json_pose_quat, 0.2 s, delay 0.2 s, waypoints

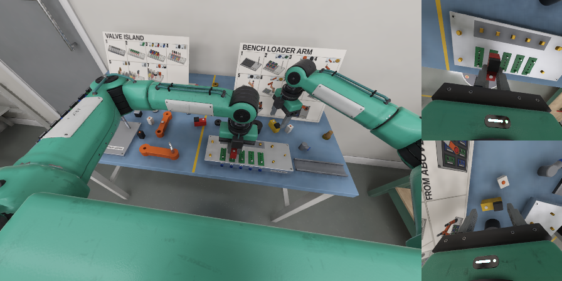R 634 -216 63, 0 -1 -100, -91 -41 0, 70. L 435 -32 80, 0 0 -100, 0 -100 0, 21. Base. Camera 129 9 547, 58 8 -81, 14 -99 0
{"right": {"position": [0.634, -0.216, 0.063], "rotation": [0.003, 0.838, -0.545, 0.001], "gripper": 0.070}, "left": {"position": [0.435, -0.032, 0.080], "rotation": [0.000, -1.000, 0.000, 0.002], "gripper": 0.021}, "base": [0.000, 0.000, 0.000]}

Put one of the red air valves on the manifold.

{"left": {"position": [0.435, -0.033, 0.074], "rotation": [0.000, -1.000, -0.001, 0.001], "gripper": 0.011}}
